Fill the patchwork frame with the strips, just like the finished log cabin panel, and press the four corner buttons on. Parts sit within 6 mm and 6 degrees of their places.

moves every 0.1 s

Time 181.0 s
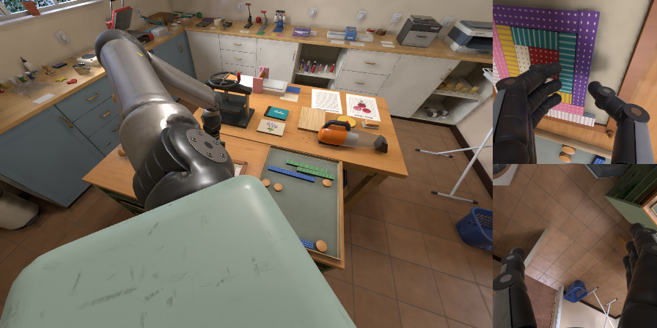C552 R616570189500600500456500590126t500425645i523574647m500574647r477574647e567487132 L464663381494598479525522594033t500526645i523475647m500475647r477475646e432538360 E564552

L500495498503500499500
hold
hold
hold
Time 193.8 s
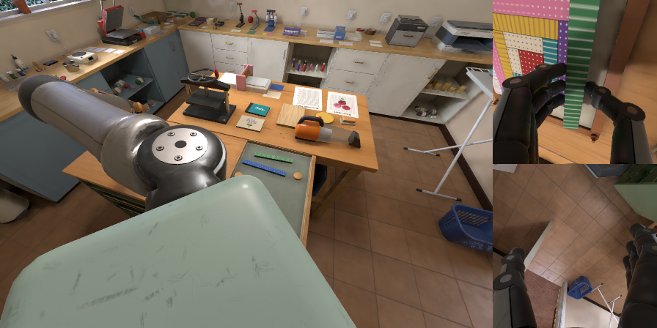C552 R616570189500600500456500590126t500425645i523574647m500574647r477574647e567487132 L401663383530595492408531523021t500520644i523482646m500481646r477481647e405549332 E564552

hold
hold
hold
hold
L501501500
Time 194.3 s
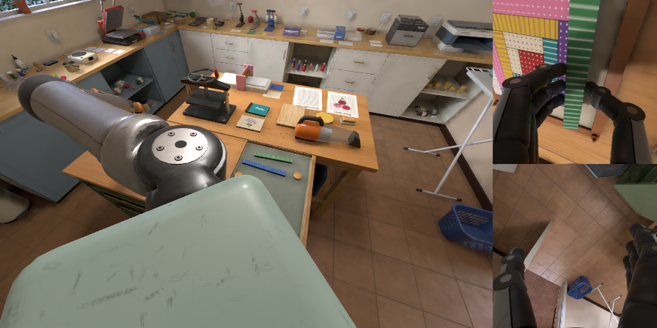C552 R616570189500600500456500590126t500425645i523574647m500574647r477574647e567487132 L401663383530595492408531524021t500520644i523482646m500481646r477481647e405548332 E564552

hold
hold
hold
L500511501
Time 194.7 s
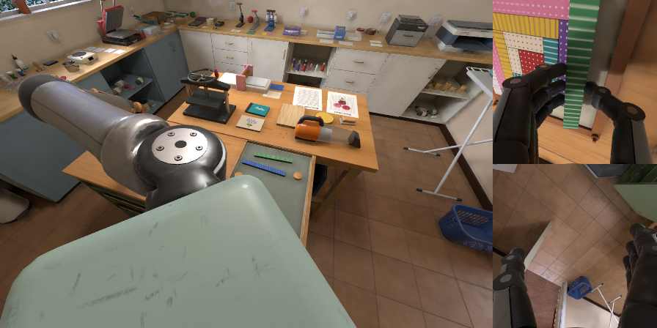C552 R616570189500600500456500590126t500425645i523574647m500574647r477574647e567487132 L401664383530595492408531524021t500520644i523482646m500481646r477481647e405549332 E564552

L500521502
L501521502
L500515501
L499509498
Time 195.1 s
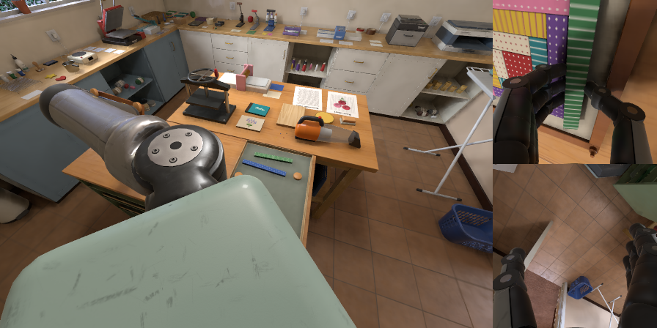C552 R616570189500600500456500590126t500425645i523574647m500574647r477574647e567487132 L402672384530595492408531524021t500520644i523482646m500481646r477481647e407554335 E564552

L498504496
L497502494
L497502493
L497503495
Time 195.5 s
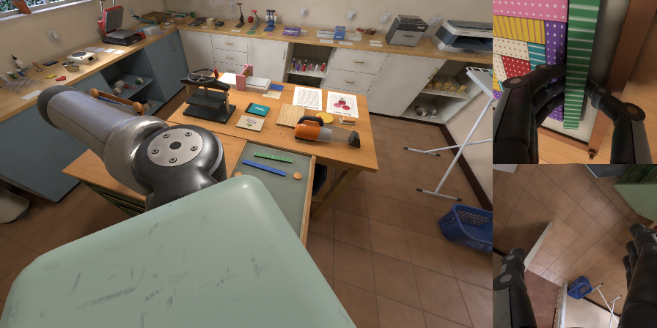C552 R616570189500600500456500590126t500425645i523574647m500574647r477574647e567487132 L401672382530595492408531524021t500520644i523482646m500481646r477481646e406555334 E564552

L497503496500500500500t500492497i500504499m500504499r500504499
L498502496t500497499i500501500m500501500r500502500
L498501497t500501500i500500501m500499500r500499500
Li500499500
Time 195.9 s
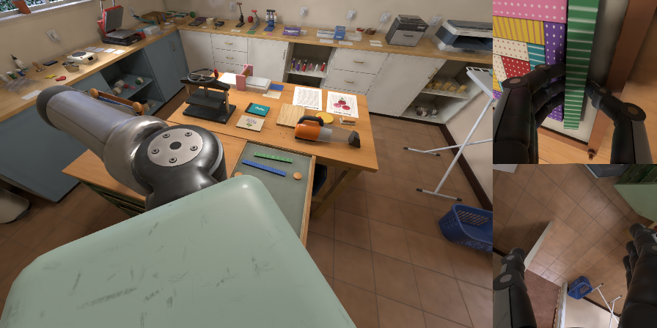C552 R616570189500600500456500590126t500425645i523574647m500574647r477574647e567487132 L400672382531595492408532524023t500521645i523481647m500480647r477480647e406555333 E564552

Lt500501500m500499500r500499500
L499499498t500501500i500499500m500499500r500499500
L500497499t500503500i500497500m500497500r500497500
L503498500t500505500i500496500m500496500r500496500
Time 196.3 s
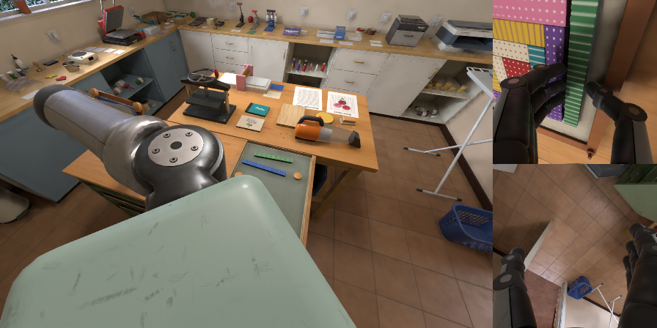C552 R616570189500600500456500590126t500425645i523574647m500574647r477574647e567487132 L400671382530595492408531524026t500523645i523479647m500479647r477479647e406554333 E564552

L506499500500501500500t500503500i500496500
L506500498t500502500
L505501497
L504501497m500499500r500499500
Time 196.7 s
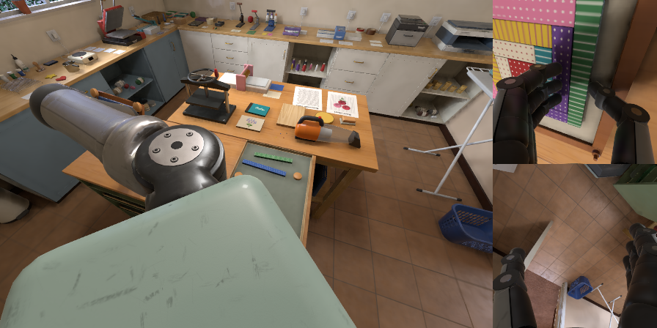C552 R616570189500600500456500590126t500425645i523574647m500574647r477574647e567487132 L403671381530595492408531525033t500526645i523476647m500476647r477476647e405553332 E564552

L503501498
L502501498
hold
hold
L498501500
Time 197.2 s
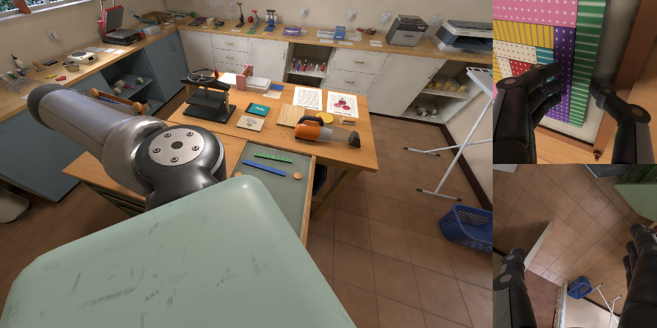C552 R616570189500600500456500590126t500425645i523574647m500574647r477574647e567487132 L403671381530595492408531525034t500527645i523475647m500475647r477475647e405553332 E564552

L495499501
L496493501
L497485499501500501500
L501481497502500506500
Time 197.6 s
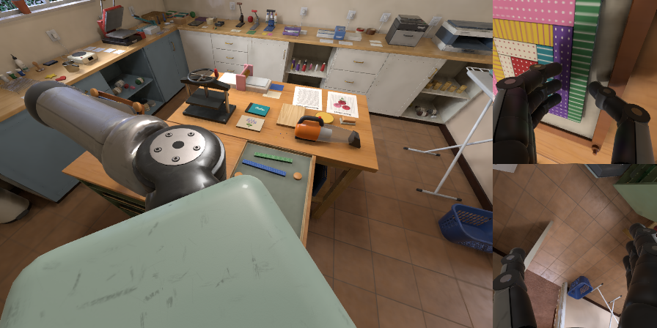C552 R616570189500600500456500590126t500425645i523574647m500574647r477574647e567487132 L402669381530595492408531525034t500527645i523475647m500475647r477475647e404550331 E564552

L503480497503500511500
L503487498502500509500
hold
L501501501
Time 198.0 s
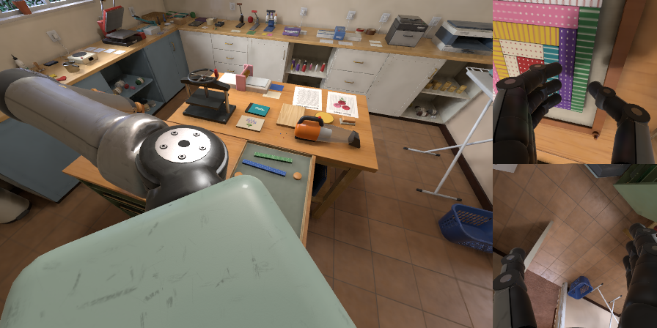C552 R616570189500600500456500590126t500425645i523574647m500574647r477574647e567487133 L402662381519598495405519526034t500526645i523475647m500475647r477475647e402543327 E564552

hold
hold
hold
L528500504501509501500
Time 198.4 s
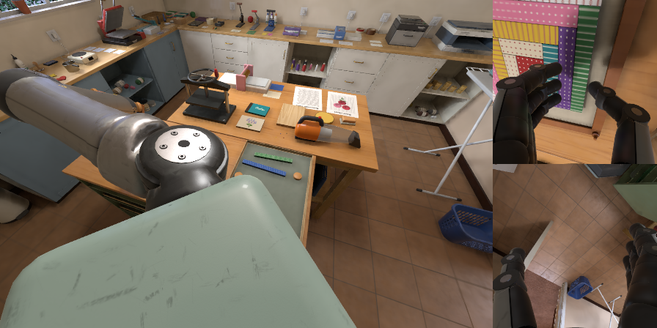C552 R616570189500600500456500590126t500425645i523574647m500574647r477574647e567487132 L402662381519598495405520526034t500526645i523475647m500475647r477475647e402544327 E564552

L555499510501518502500e507496513
L567499513501521502500
L565499513501520502500
L565498510501520501500
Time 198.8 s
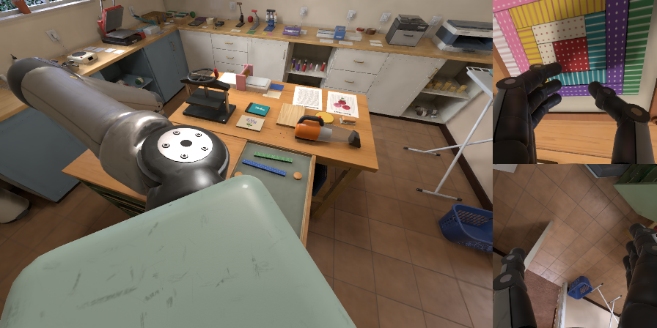C552 R616569189500600500456500590126t500425645i523574647m500574647r477574647e567487132 L428661385514599492416516551033t500526645i523475647m500475647r477475647e407541335 E564552

L564497508501521501500e520502528
L564498509501521501500e523505530
L562500510501520501500e526509531
L562503509502521501500
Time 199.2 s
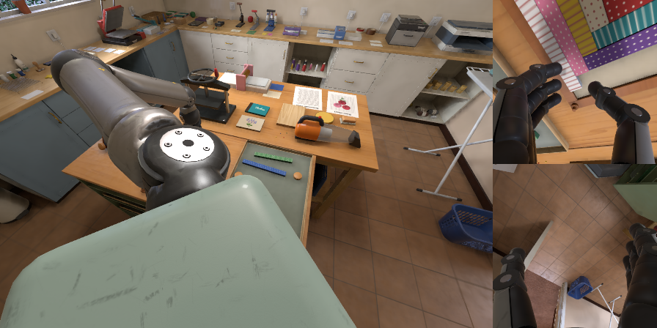C552 R616569189500600500456500590126t500425645i523574647m500574647r477574647e567487133 L452660389510599490432514572033t500526645i523475647m500475647r477475647e417543347 E564552

L562505508502521501500
L562505508502520501500
L563503510502520501500
L562502509502521501500
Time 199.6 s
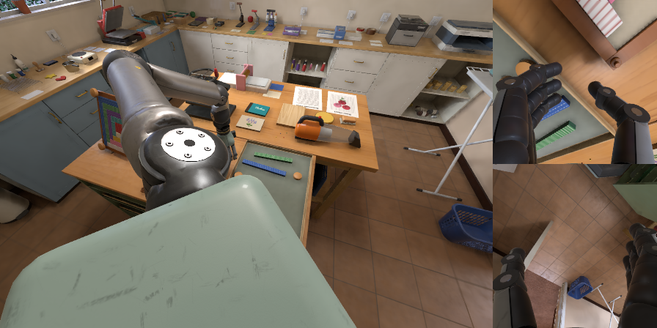C552 R616569189500600500456500590126t500425645i523574647m500574647r477574647e567487132 L482662393504599490462511592033t500526645i523475647m500475647r477475647e433548361 E564552

L561502507502521501500
L560501507502520500500
L559500509503520500500
L559502510503520500500e552511517
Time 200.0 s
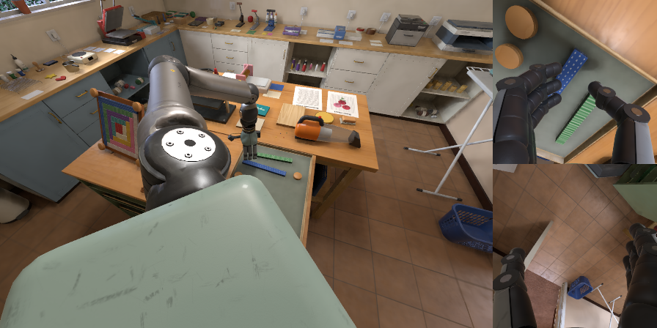C552 R616569189500600500456500590126t500425645i523574647m500574647r477574647e567487132 L508662397501600493491507599033t500526645i523475647m500475647r477475647e452554370 E564552

L561505509502521500500
L563506509503521500500
L557507506502519500500
L535504503502511499500
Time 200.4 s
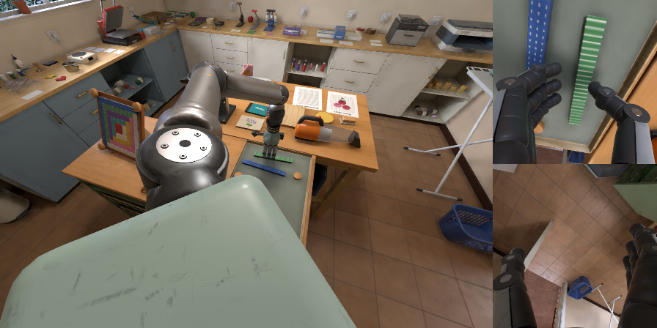C552 R616570189500600500456500590126t500425645i523574647m500574647r477574647e566487132 L532665400499600495519505598033t500526645i523475647m500475647r477475647e478559374 E564552

L512501501501504499500
hold
hold
hold
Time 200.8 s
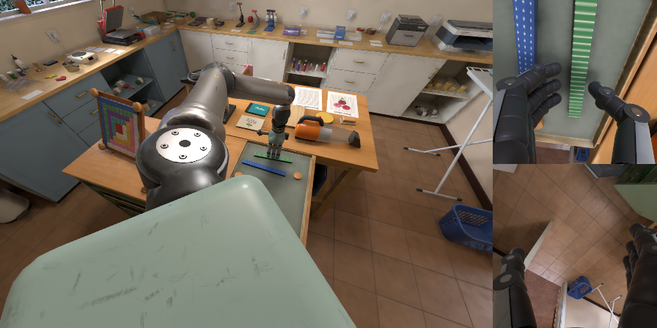C552 R616569189500600500456500590126t500425645i523574647m500574647r477574647e567487132 L538665401499600496526504597033t500526645i523475647m500475647r477475647e481560374 E564552

hold
L499510500
L498517500501499500500
L498516500
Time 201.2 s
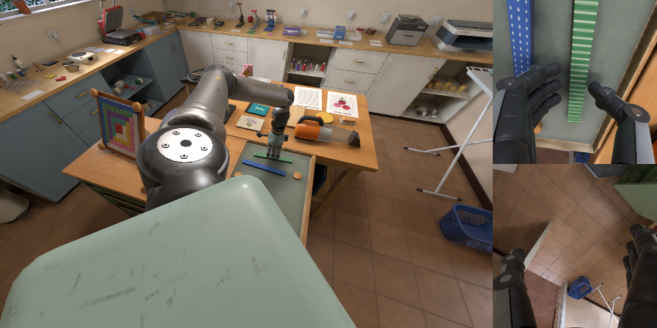C552 R616570189500600500456500590126t500425645i523574647m500574647r477574647e566487132 L538669401499600496525504597033t500526645i523475647m500475647r477475647e481561374 E564552

L500512500
L501510500
L501509500
L499509501
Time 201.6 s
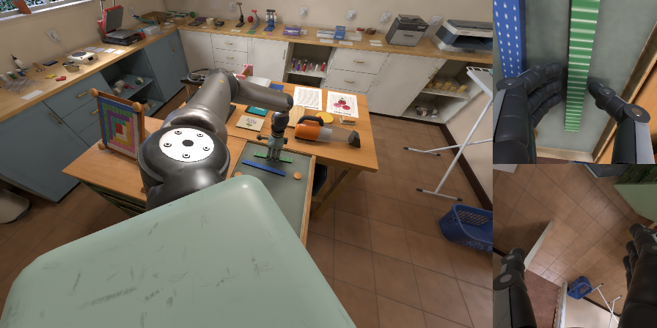C552 R616570189500600500456500590126t500425645i523574647m500574647r477574647e566487132 L538673402499600497525503597033t500526645i523475647m500475647r477475647e483563374 E564552

L499508501
L499505500
hold
Lt500501501
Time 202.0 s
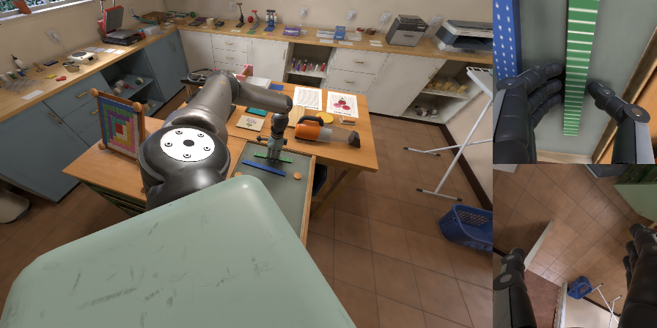C552 R616570189500600500456500590126t500425645i523574647m500574647r477574647e567487132 L538675402500600497524503597032t500525644i523475647m500475647r477475647e484564374 E564552

Lt500500501i500503500m500502500r500502500
Lt500497501i500506500m500506500r500506500
Lt500496501
Li500506500m500506500r500506500
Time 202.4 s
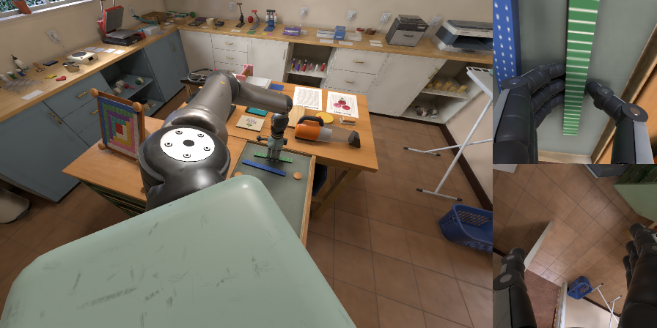C552 R616570189500600500456500590126t500425645i523574647m500574647r477574647e567487132 L538675403500600498524502597026t500524645i523480647m500480647r477480647e484564374 E564552

Lt500495500i500506500m500506500r500506500
Lt500494500i500506500m500506500r500506500
L499503498t500499500i500503500m500506500r500503500
L499500497t500496499i500502499m500502499r500502499
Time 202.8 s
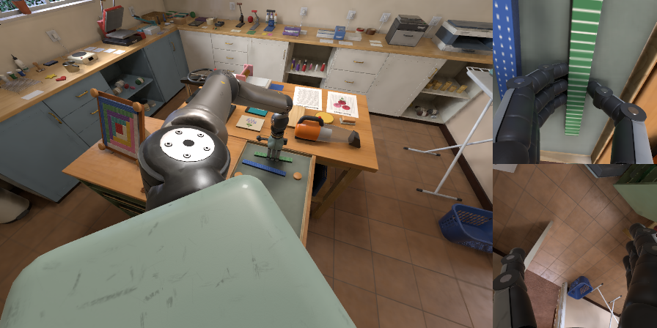C552 R616570189500600500456500590126t500425645i523574647m500574647r477574647e567487132 L538674403500600498524502597022t500524646i523484648m500484648r477483647e484564374 E564552

L499493498t500492497i500504498m500503498r500503498
L499476499t500486495i500505497m500504497r500505497
L500463500i500505498r500505498
L499473500i500506498m500505498
